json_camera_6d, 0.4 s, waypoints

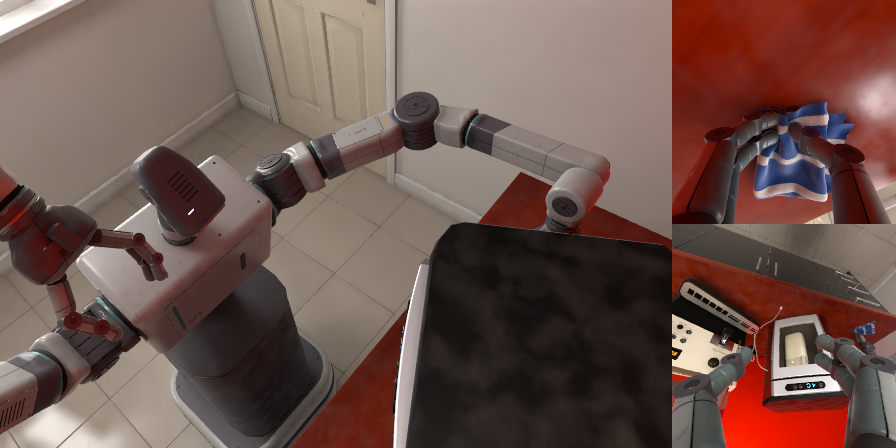R -253 94 603, 55 65 53, 36 -76 55, 69, tips 0 -44 146, 12 43 146, -12 43 147. L 459 92 1073, 10 62 78, -99 15 2, 9, tips 0 13 144, 12 -13 146, -12 -13 146. Camera 1868, -9 -62 -78
{"right": {"position": [-0.253, 0.094, 0.603], "rotation": [-0.759, 0.111, 0.642, 0.356, -0.755, 0.550], "gripper": 0.069, "thumb": [0.000, -0.044, 0.146], "index": [0.012, 0.043, 0.146], "middle": [-0.012, 0.043, 0.147]}, "left": {"position": [0.459, 0.092, 1.073], "rotation": [0.103, 0.773, -0.626, -0.989, 0.146, 0.016], "gripper": 0.009, "thumb": [0.000, 0.013, 0.144], "index": [0.012, -0.013, 0.146], "middle": [-0.012, -0.013, 0.146]}}

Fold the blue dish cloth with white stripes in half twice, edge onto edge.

{"right": {"position": [-0.253, 0.094, 0.603], "rotation": [-0.758, 0.111, 0.643, 0.356, -0.755, 0.550], "gripper": 0.069, "thumb": [0.000, -0.044, 0.146], "index": [0.012, 0.043, 0.146], "middle": [-0.012, 0.043, 0.147]}, "left": {"position": [0.455, 0.093, 1.075], "rotation": [0.105, 0.773, -0.625, -0.989, 0.147, 0.016], "gripper": 0.010, "thumb": [0.000, 0.014, 0.145], "index": [0.012, -0.013, 0.146], "middle": [-0.012, -0.013, 0.146]}}
